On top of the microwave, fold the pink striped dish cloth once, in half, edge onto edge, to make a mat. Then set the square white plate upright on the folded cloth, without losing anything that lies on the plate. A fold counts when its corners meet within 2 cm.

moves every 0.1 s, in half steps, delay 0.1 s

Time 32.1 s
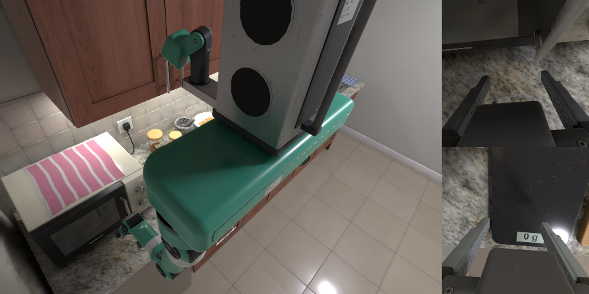C543 R468769431500600500570500571080e508665414 L419768395466588534570500571080e482696334

hold
R499500502
R492502510502500505500
R477504523506498511500
R464506541511496520500e529536499
R454504554516494528500e543554496
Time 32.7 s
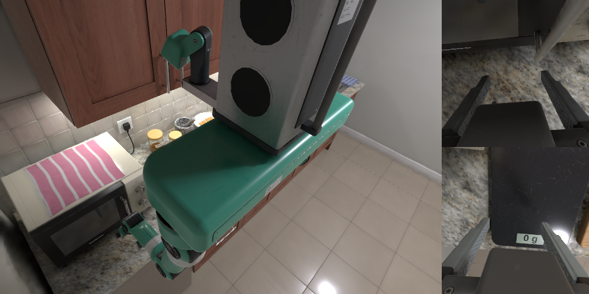C543 R467769432498600501570501571080e509666414 L419768395466588534570500571080e482696334

R450498564521494533500e551560493
R451490566523494533500
R460484561524496531500
R470482552519496527500
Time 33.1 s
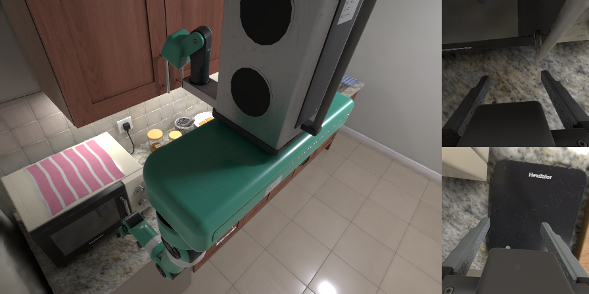C543 R460769440483598510567504574080e515674414 L419768395466588534570500571080e482696334

R481484535514498519500
R490490520508498512500
hold
hold
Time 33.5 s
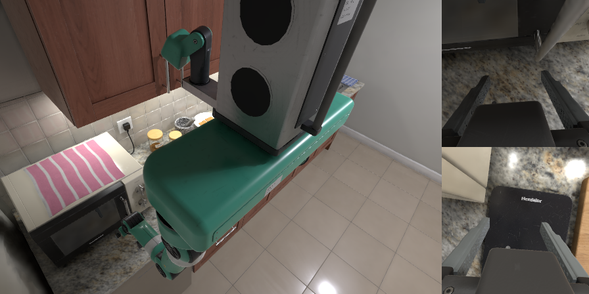C543 R456767447472594518566506575080e521680413 L419768395466588534570500571080e482696334

R499500502
hold
hold
R495494502507494503460 L498492495499506508460
R490486502517486507460 L496482490498510516460
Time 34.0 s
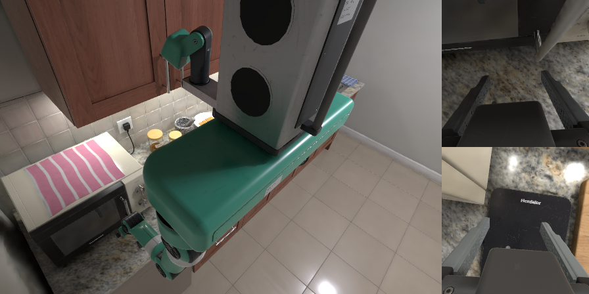C543 R456767447471594518565506576080e522680412 L419768395466588534570500571080e482696334

R486470503531476513460 L492462484496520531460
R483454504543466516460 L487446479494526541500
R482434501551460517472 L481424479493530549467
R486416497559456516500 L474410479491532553500
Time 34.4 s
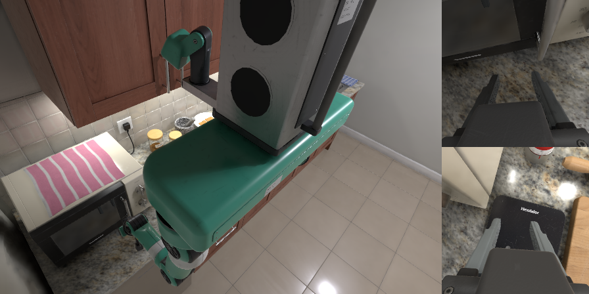C543 R453761448461587530553495585033e530687406 L418761393454581536577515562036e488698328

R488402493561456514500 L467398480489532554500
R492394488563456511500 L462392482487532553500
R490388487562458508500 L458386487488530551500
R491384485562460506500 L454384490486528549500
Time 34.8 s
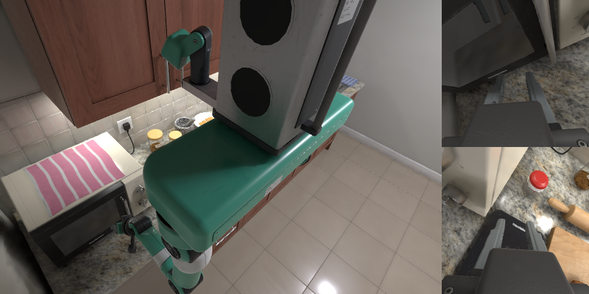C543 R452748447448574543536473589032e539693401 L413747390442571540579537549031e492698324

R488384482561462504500 L454386492486528549500
R486386481560464501500 L451386493485526546500
R482388480559466498500 L448388494485526546500
R479390478560468497500 L445390497484524545500
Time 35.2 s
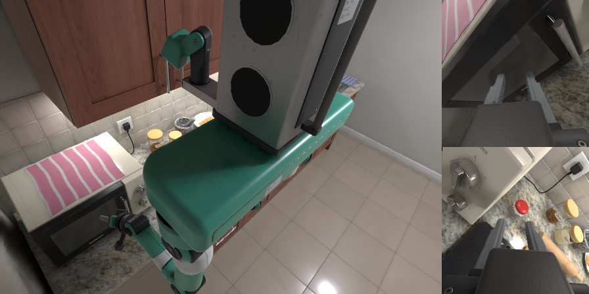C543 R450731444438558552519446582032e547696396 L406730389432558545573559534031e494699321

R473392476558470496500 L444392499484524543500
R469396474557470493500 L444394499482524543500
R464398472555470492500 L442396500482524543500
R460400471553472492500 L441398502482524544500
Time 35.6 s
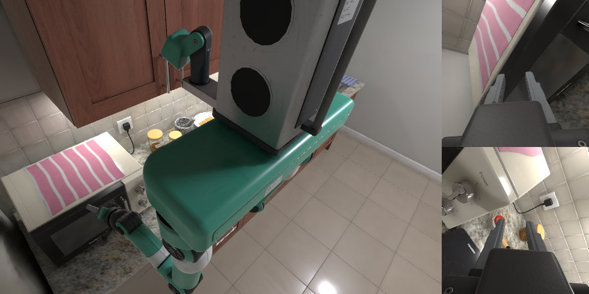C543 R447715441430544557505424564032e549696394 L398714388427546550561577519031e492698323

R455402468552472494500 L440400503482524544500
R451404467552472494500 L442402504481524546500
R448406463551472493500 L443402502481524546500
R446404463549474492500 L445406503483522547500
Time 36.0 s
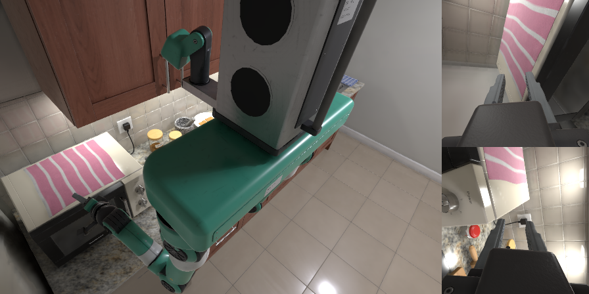C543 R440700436423531556493409541032e546696393 L389699389424534556543590504031e486698325

R448410463545476495500 L449414503484520545500
R451418467541478495500 L456426501486518540500
R461436473531482498500 L467442501489514532500
R472452480522486498500 L477458499493510523500
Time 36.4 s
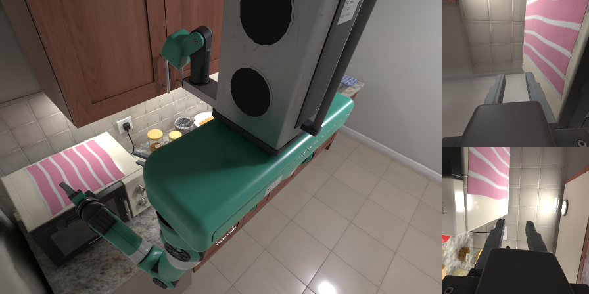C543 R431685430417520551486402515032e540694393 L381685389424521562520598491031e478696328

R483472489 L487476501
R492486494506496500500 L494488500
hold
L498498499499500502500
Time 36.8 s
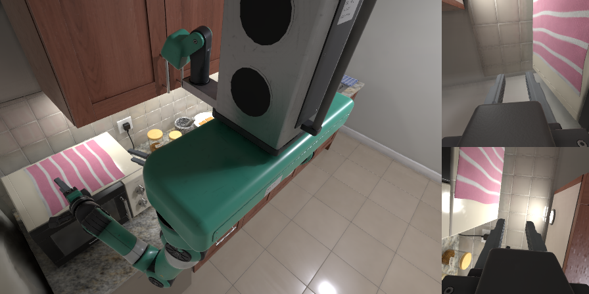C543 R429681428415517550485402509032e538693393 L379682389425518563514598489031e477695328

L500500500
hold
L500502500
R502510501e500510500 L500510500e500510500
R500526500e500526500 L500526500e500526500
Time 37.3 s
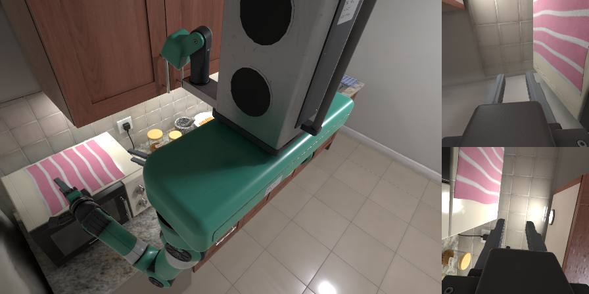C543 R429682428415517550485401509032e538693393 L379682389425517563513598489031e477695328

R500546500e502544501 L500546500e500544500
R500562500e503556499 L500564500e503556499
R500570500e504560500 L500570500e505560498
R500568500e504560500 L500568500e503560499
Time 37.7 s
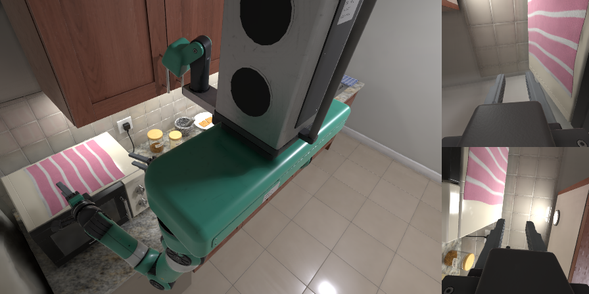C543 R429690428415517550485401509032e538700393 L379690389425517563513598489031e477703328

R500562500e502558501 L500562500e501558498
R500556500e500558500 L500556500e500558500
R500544500e496556500 L500544500e495556502
R500528500e496540500 L500528500e495540502
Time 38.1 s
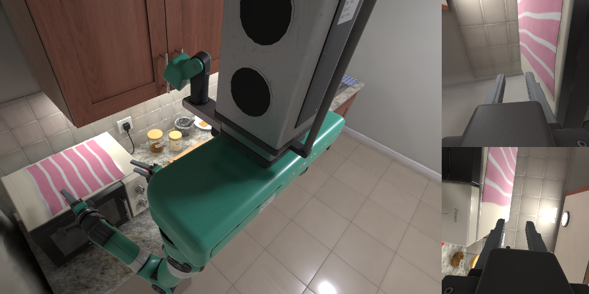C543 R429698428415517550485401509032e539707393 L379698389425517563513599489031e477709328

hold
hold
hold
hold
B501500506
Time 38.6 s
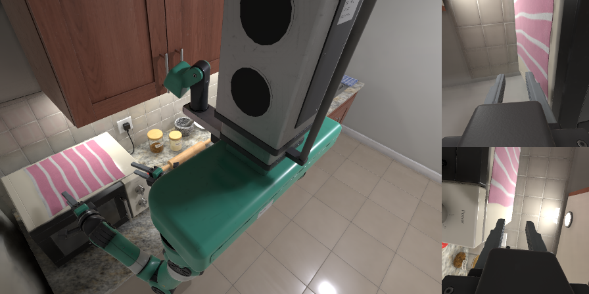C543 R429700428415517550485401509032e538712393 L379700389425517563513599489031e477714328

B502499521
B503498538
B504498547
B503499543
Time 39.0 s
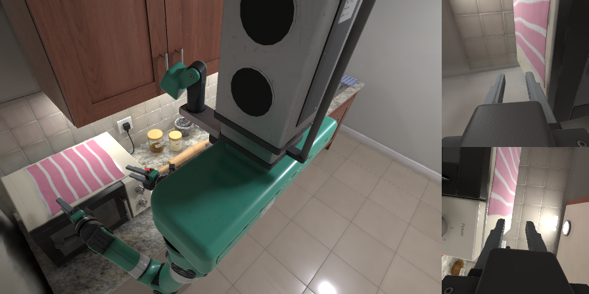C543 R424700422412517544485401508032e536712394 L377701380420517558514598490031e478714326

B502499527
hold
hold
hold
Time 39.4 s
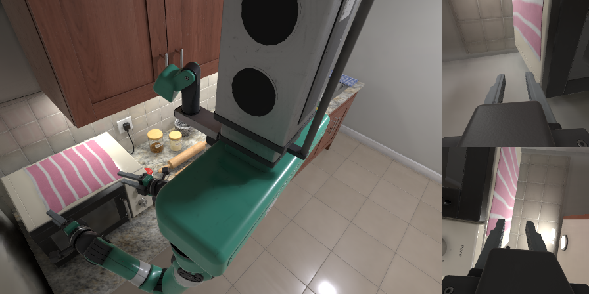C543 R420700416409517538484401507032e532712395 L375701370417517553515598491031e480714322

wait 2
R499500502 L499500502
R491502511499500497500 L491502511499500497500
R479502524498500495500 L479502526498500495500
R460506550496500490500 L460506550495500491500
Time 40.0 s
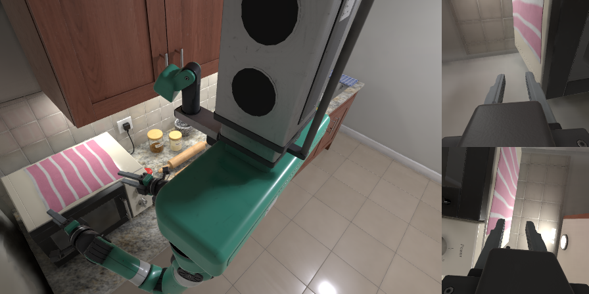C543 R420701416409517538484402507032e532712395 L375701371417517553515598491031e480714323

R442508571495500487500 L442510573492500488500
R428514589492500482500 L428514589489500485500
R424518594492500482500 L422518593488500482500
R430528586491500481500 L428526585488500482500
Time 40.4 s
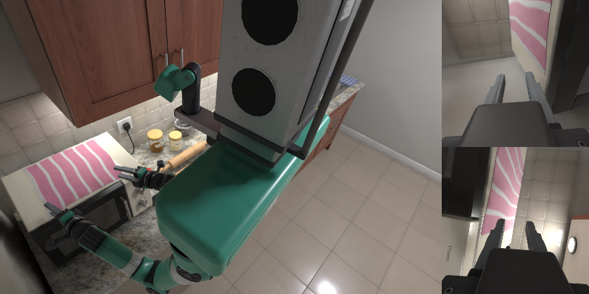C543 R412702425410524537478403509032e524708398 L368702380418523552520597487031e471710328

R440536572492500484500 L441536571490500483500
R458540550495500487500 L458540550492500488500
R472538532498500490500 L474540531495500491500
R487532516 L485530515
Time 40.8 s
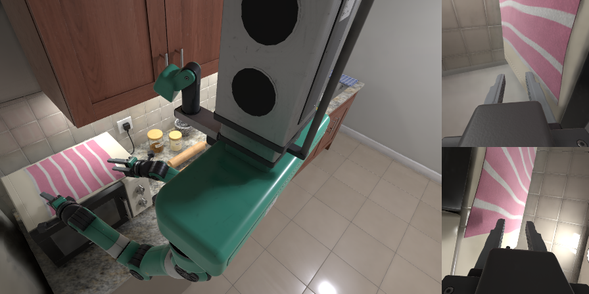C543 R402706437413533536470406513032e514701404 L357707392421533551528594482031e460702336

R493522506 L493522506
L497512503
L500508500
hold
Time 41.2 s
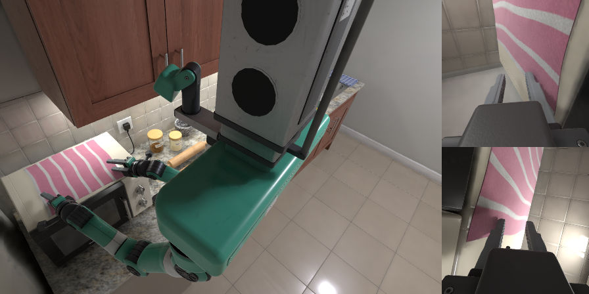C543 R400710439414535536468406513032e513699405 L355710394421535550530594481031e458701337

hold
R507506494 L507506494
R513506490 L514506488
R521506481 L522506479
R529506473 L529506471
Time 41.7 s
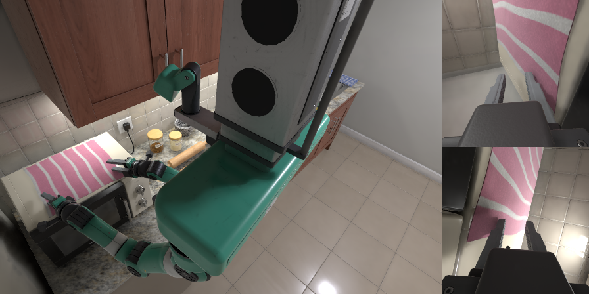C543 R401710439414535536468406513031e513700405 L356710393421535550529594481030e459701337

R533506468 L533506466500500500500
R536506465500500500500 L537506463
R536506465 L539506464
R536506465499500502500 L539506464500500500500
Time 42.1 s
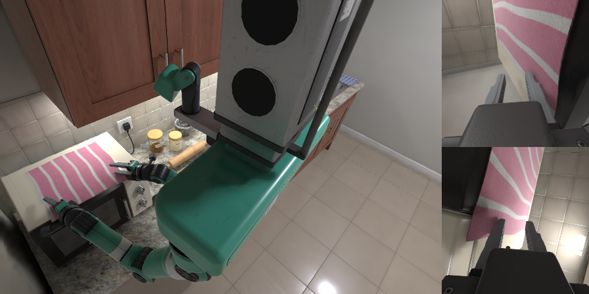C543 R405710434413534536468406513031e517703403 L361710388421534550529594482031e463705334

R532506470 L535506469
R525504476 L526504474
R518500483500500500500 L518500482500500500500
R514494486501500503500 L514494488501500503500
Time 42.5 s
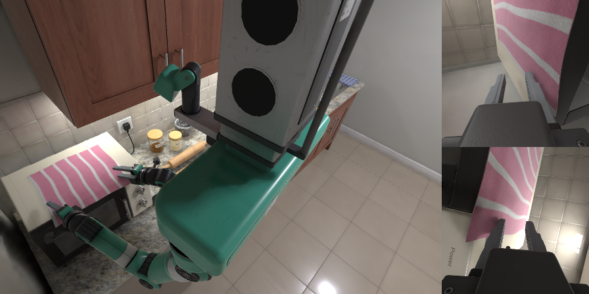C543 R410710430413533536469406513031e521706401 L365710384421534551528594482031e468708331

R521488481503500508500 L520488482504500506500
R532484470505500513500 L532484470508500512500
R552488448508500518500 L551486450510500517500
R570498429509500521500 L569498431513500521500
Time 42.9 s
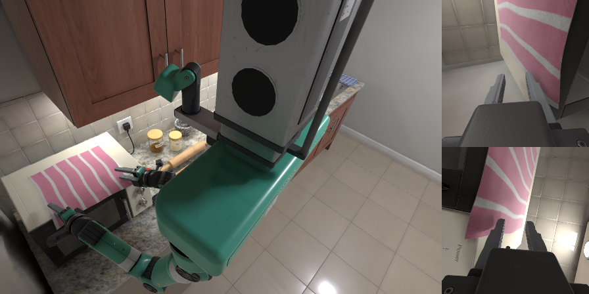C543 R413708427412529537473404511032e524708399 L369708381419530551525595484031e471710329

R577514424510500524500 L576514425514500523500
R573528428511500526500 L572530430516500524500
R554548447511500526500 L556548448516500524500
R537560463512500524500 L537560463515500521500
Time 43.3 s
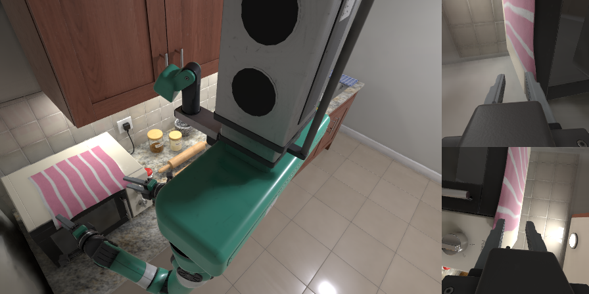C543 R424710416409517539485401507032e537714395 L380710371417516553514599491031e485716321

R512558486509498521500 L511560485512498518500
R492546503507498516500 L490548502507498514500
R477528519 L475530518505498509500
R469514528 L470514526
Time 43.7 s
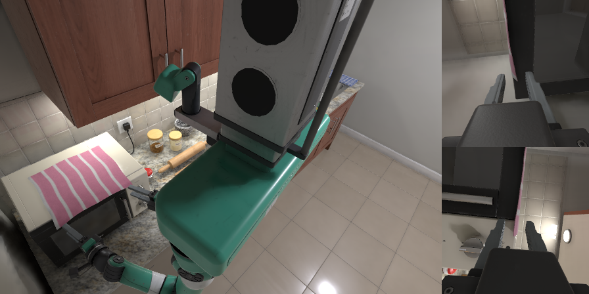C543 R426719414408505539496400502032e544716395 L382719368416505554504600497031e493717319

R471500529 L471500527
R475492524 L475492524
R482488518 L482488518
L488490512
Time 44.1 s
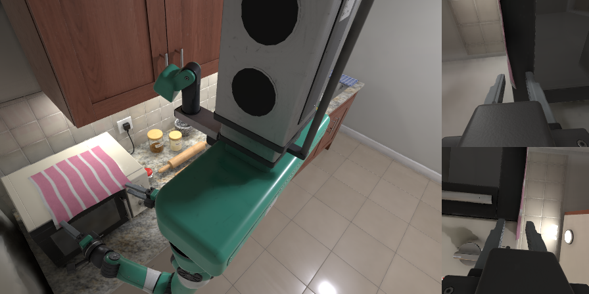C543 R422719418408504538497400501032e540715396 L377719372416504554503600498031e488716321

R493494506
hold
R499498502
hold
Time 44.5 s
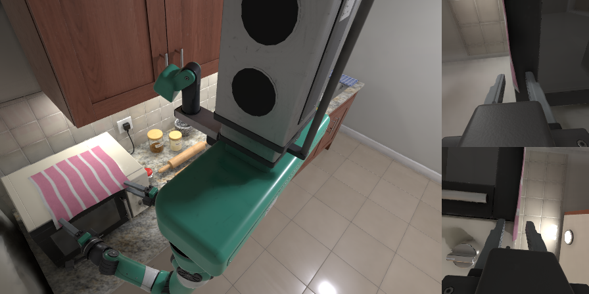C543 R421718419408504538497400502032e539714396 L376718373416504554503600498031e487716321

hold
hold
R500500500500500500497 L500500500500500500497
hold
R500500500500500500497
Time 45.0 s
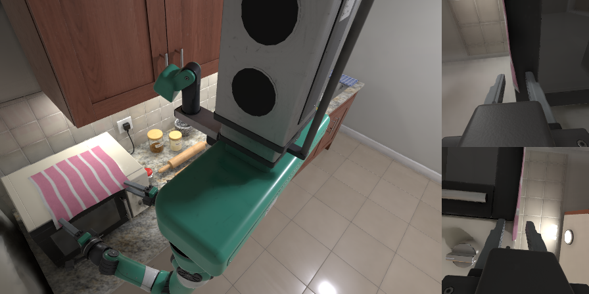C543 R421718419408504538497400502030e539714396 L376718373416504554503600498031e487716321

hold
R500500500500500500497 L500500500500500500497
hold
R500500500500500500497 L500500500500500500497
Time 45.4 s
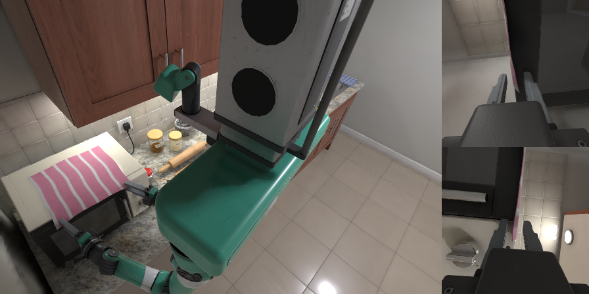C543 R421718419408504538497400502024e539714396 L376718373416504554503600498025e487716321

hold
R500500500500500500497 L500500500500500500497
hold
R500500500500500500497 L500500500500500500497
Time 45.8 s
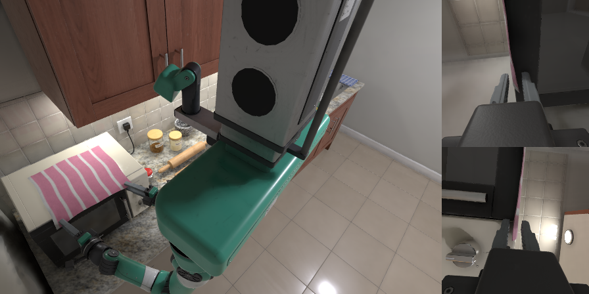C543 R421718419408504538497400502018e539714396 L376718373416504554503600498020e487716321

hold
R500500500500500500497 L500500500500500500497
hold
R500500500500500500497 L500500500500500500497
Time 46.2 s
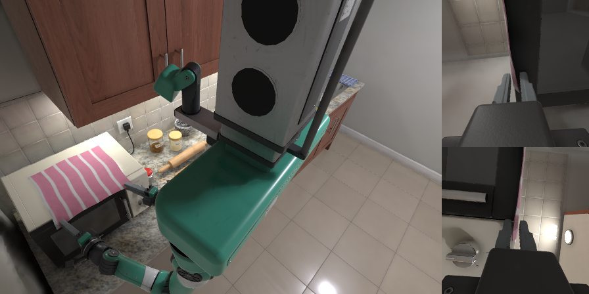C543 R421718419408504538497400502012e539714396 L376718373416504554503600498014e487716321

hold
R500500500500500500497 L500500500500500500497
hold
L500500500500500500497
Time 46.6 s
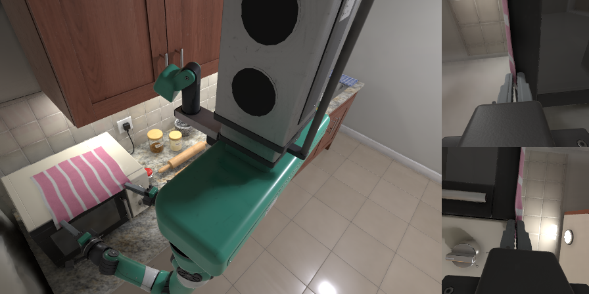C543 R421718419408504538497400502002e539714396 L376718373416504554503600498005e487716321

hold
L500504500
hold
hold
R504496495 L504500495
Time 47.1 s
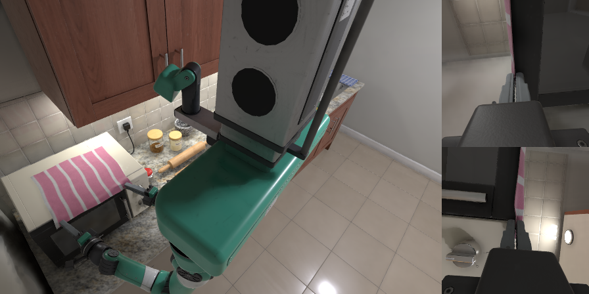C543 R421718419408504538497400502002e539714396 L376717373416503554503600498002e487716321

R510490491 L508494490
R522482479 L522486479
R535476467 L533478466
R548470451 L550472453
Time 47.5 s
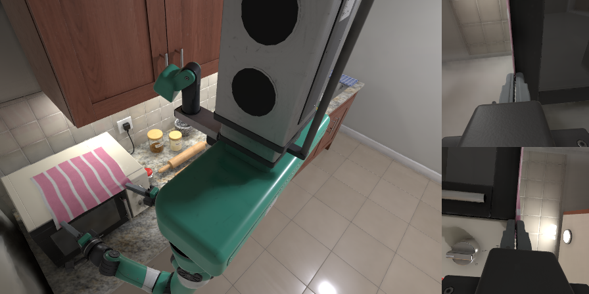C543 R423716417408504539496400502002e540715396 L378716372416504554503600498002e488716321

R559470440 L560470443
R563468437 L564468440
R559466442 L560464443
R539458462501500498500 L539456464498500499500
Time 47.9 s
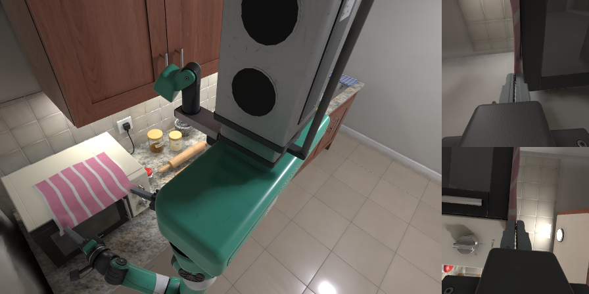C543 R431712409408504538496400502002e547716394 L387712363416504554503600498002e497718317

R516450487500500496500 L516448487497500497500
R483440519496500494500 L482440518496500494500
R456434544495500491500 L456436544495500491500
R436438566494500489500 L435440564494500489500
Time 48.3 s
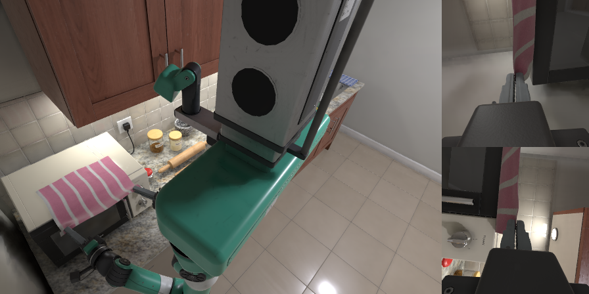C543 R433703408408507539493400503002e547716394 L388703362416507554506600496002e497718317

R422448578495500487500 L423448576492498488500
R417464585495498487500 L416464582493498486500
R413480590495498485500 L414480588491498485500
R412494591493500484500 L413496590492500484500
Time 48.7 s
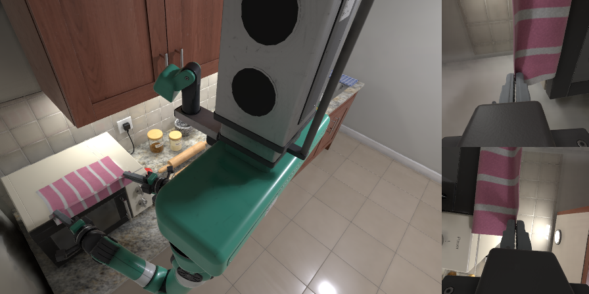C543 R422697418409514538487401506002e536713395 L378697373416514553511599493002e484715322

R413508590492500482500 L413508590488500482500
R417520587489500478500 L417520587487500479500
R422530585489500474500 L420528584485500479500
R429536579490500472500 L427536576484500476500
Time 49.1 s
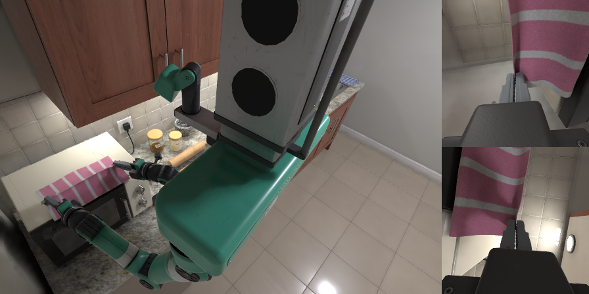C543 R409698432410524537478403509002e522707400 L364698386418524552520597487002e468708330

R435542568488500471500 L435542568483500473500
R443546559488500471500 L443546559482500471500
R452548549487500469500 L452548549482500471500
R460546544488500471500 L461546542483500473500
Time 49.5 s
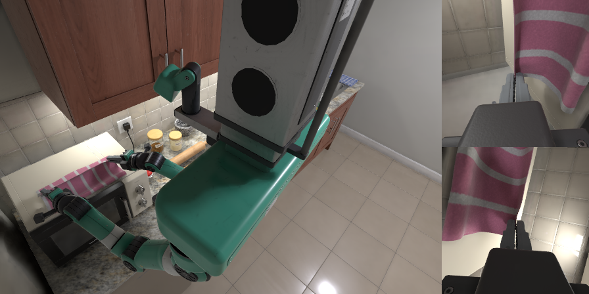C543 R399704442415539535464408515002e510697407 L354704397422539549533592479002e456698339

R468542536489500474500 L468542535486500477500
R478532528491500479500 L477532525488500482500
R484522517493500484500 L484524517491500485500
R492514510
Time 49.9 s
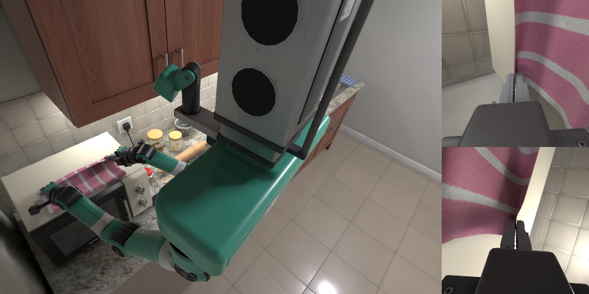C543 R393710448421551533452414519002e502686412 L349710402427552546544586472002e448687345

L496506505
hold
hold
hold
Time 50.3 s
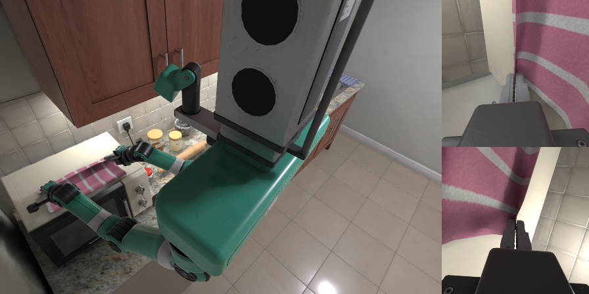C543 R393711448422554532450416521002e499683413 L348711403429555545546584471002e445684346

hold
R500500500500500500518 L500500500500500500518
hold
hold
hold
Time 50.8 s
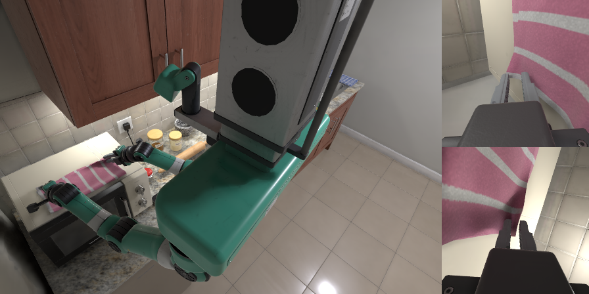C543 R393711448422554532450416521019e499683413 L348711403429555545546584471020e445684346

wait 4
R505494493501500503494 L505496493503500503494
R512488486503500508500 L514490486505500509500
R529478473508500516500 L529480473510500517500
R545470460511502526500 L547470461516500524500
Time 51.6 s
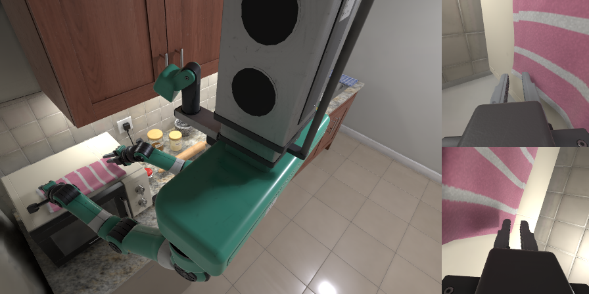C543 R393710448422553532451415520014e500684412 L349710402428553545545585472018e446685346

R565466447512502533500 L571466454520502530500
R584468437515502537500 L596468451521504533500
R603478434514502534500 L625478459520506530500
R616490433514504529500 L646490465517508527500
